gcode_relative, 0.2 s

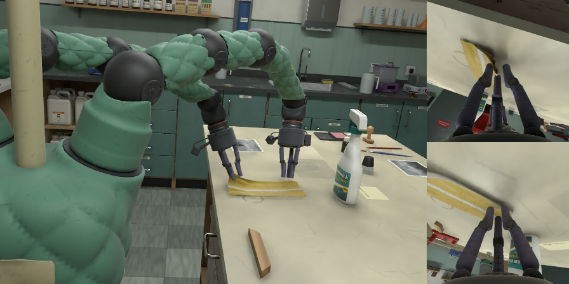R 439 -633 36, -35 5 -94, 84 -42 -34, 17. L 418 -457 34, -22 -38 -90, 73 54 -41, 21. Camera -775 -280 498, 95 -8 -29, -6 -100 7

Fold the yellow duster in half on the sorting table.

T1 G91 G1 X3.7 Y2.2 Z3.3 A0.1 B0.1 C0.0 S31.4
T2 G91 G1 X4.0 Y-1.9 Z3.3 A-0.3 B0.0 C0.0 S34.9
